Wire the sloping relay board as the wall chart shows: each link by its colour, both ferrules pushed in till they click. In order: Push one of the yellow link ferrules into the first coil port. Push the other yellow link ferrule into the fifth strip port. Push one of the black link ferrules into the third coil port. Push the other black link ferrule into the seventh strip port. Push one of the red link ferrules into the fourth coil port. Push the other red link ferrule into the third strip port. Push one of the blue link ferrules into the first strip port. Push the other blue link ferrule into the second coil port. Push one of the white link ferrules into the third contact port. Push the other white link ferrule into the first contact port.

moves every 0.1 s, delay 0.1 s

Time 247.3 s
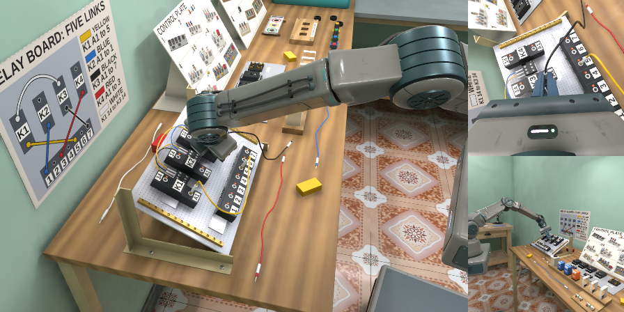C540 R483652435498578563572545447010e563573378

hold
R502494498499500500500
R504484493
R509472489498499501500
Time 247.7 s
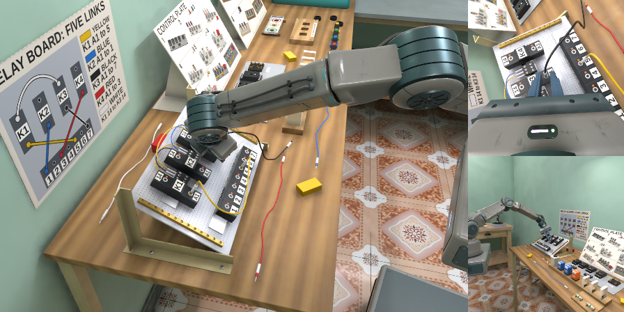C540 R483653435498578563572545447017e563573378

R515463487495498502500
R522465493494493498500
R527476503496485488500
R526491510498478481500
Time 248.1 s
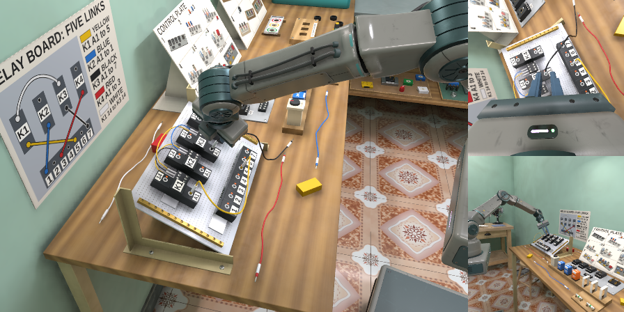C540 R489639430495581558574542448017e571559377

R521500513500475478500
R518504513500474478519
R515505512500474478500
R514506513500475478500
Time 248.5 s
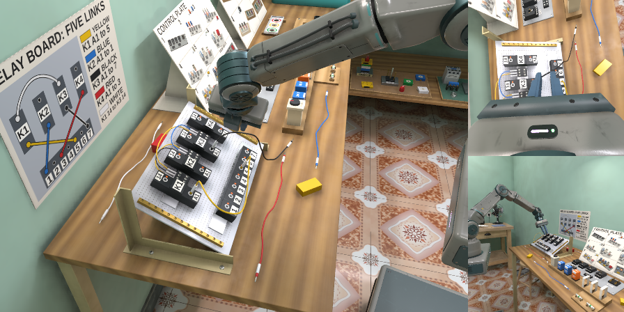C540 R497637434499583556594519473017e576551383

R514506513500475478500
R514507512499474478500
R514507512499474478500
R513507512499474479500
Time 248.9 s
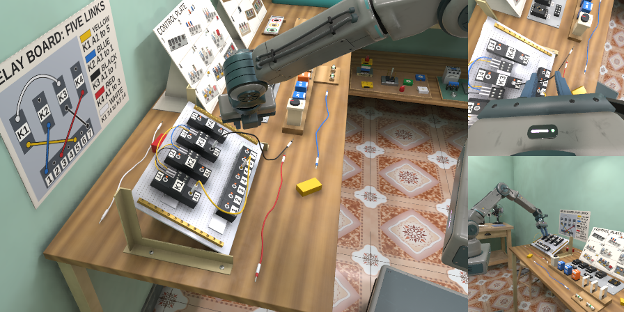C540 R504640440505582557598484515036e576549388

R512507512498474479500
R512507512498475478500
R513508513498475477500
R512509512497474478500
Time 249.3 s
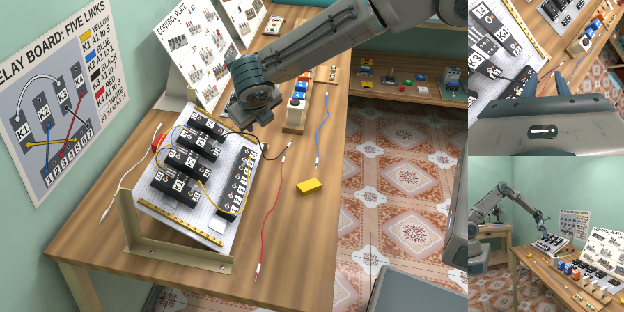C540 R510643445509581558576457549036e576548394

R512508512497474478500
R512508512497475478500
R512508512497475478500
R512509513496475478500
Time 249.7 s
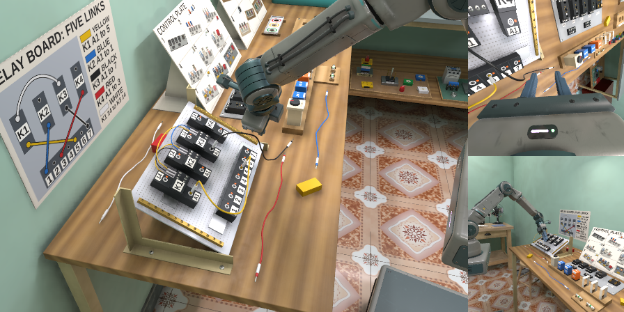C540 R515646450513580559536441572036e576547399

R512508513496475477500
R511509512496475477500
R512510511495476477500
R512510512495476478500
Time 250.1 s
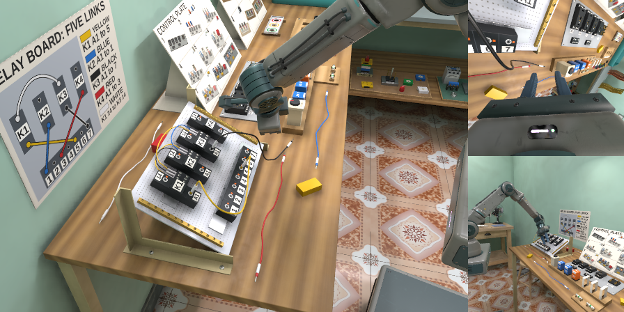C540 R519650455518578560488441580036e575548405

R511509512495475478500
R511510511495475477500
R512511511494476477500
R512514513494477477500
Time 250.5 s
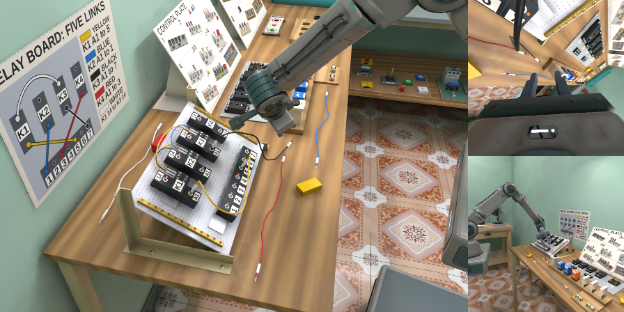C540 R524654460521576561443459571036e574549410

R514517516494477477500
R514524516494482479500
R512529516495489482500
R509530513497495487500
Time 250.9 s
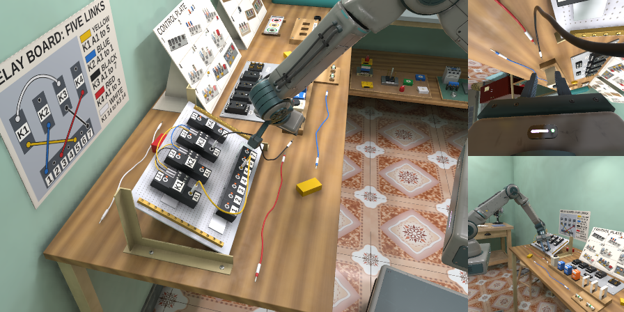C540 R530661466527574562415488551036e572553416

R506527510
R504518505499500498500
R502509502
hold
